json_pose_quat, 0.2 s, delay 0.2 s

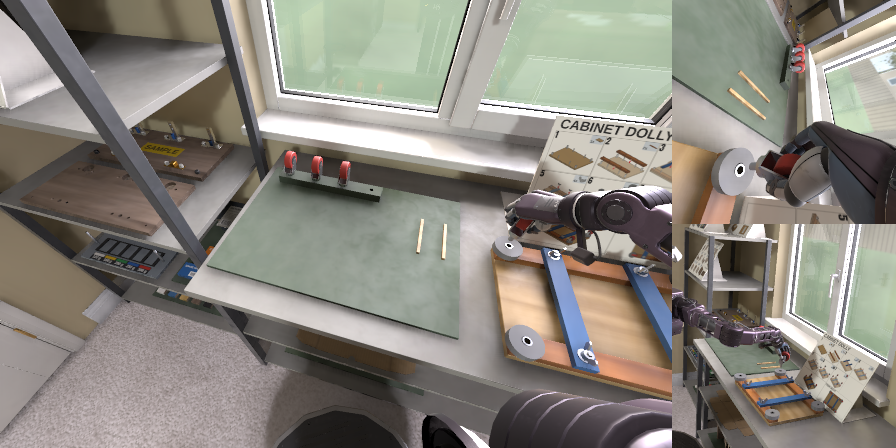R 391 -509 116, 22 -36 -91, 86 51 0, 22, tips 13 21 104, 17 56 106, 3 56 106, -10 51 102, -24 51 92. Base. Head -15 49. Camera 125 -24 560, 63 -17 -75, -26 -97 0
{"arm": {"position": [0.391, -0.509, 0.116], "rotation": [0.188, 0.484, 0.848, -0.106], "gripper": 0.022, "thumb": [0.013, 0.021, 0.104], "index": [0.017, 0.056, 0.106], "middle": [0.003, 0.056, 0.106], "ring": [-0.010, 0.051, 0.102], "little": [-0.024, 0.051, 0.092]}, "base": [0.000, 0.000, 0.000], "head": [-0.261, 0.854]}

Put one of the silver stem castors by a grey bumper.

{"arm": {"position": [0.385, -0.512, 0.104], "rotation": [0.189, 0.483, 0.848, -0.110], "gripper": 0.008, "thumb": [0.013, 0.047, 0.094], "index": [0.017, 0.039, 0.100], "middle": [0.003, 0.049, 0.102], "ring": [-0.011, 0.048, 0.101]}, "head": [-0.259, 0.854]}
